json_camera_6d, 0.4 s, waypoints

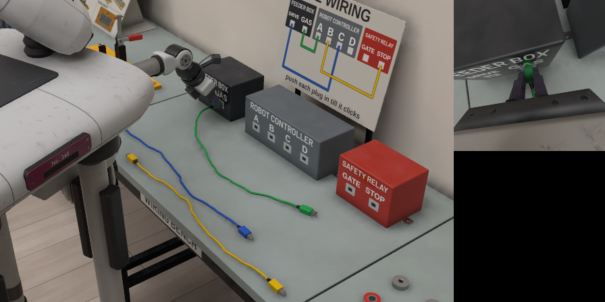R -35 -151 2074, 46 51 72, 58 44 -69, 17. Base. Camera 1049, 0 -84 -54
{"arm": {"position": [-0.035, -0.151, 2.074], "rotation": [0.671, -0.735, 0.095, 0.579, 0.441, -0.686], "gripper": 0.017}, "base": [0.000, 0.000, 0.000]}

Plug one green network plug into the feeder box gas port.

{"arm": {"position": [-0.036, -0.150, 2.074], "rotation": [0.669, -0.737, 0.091, 0.580, 0.442, -0.685], "gripper": 0.040}, "base": [0.000, 0.000, 0.000]}
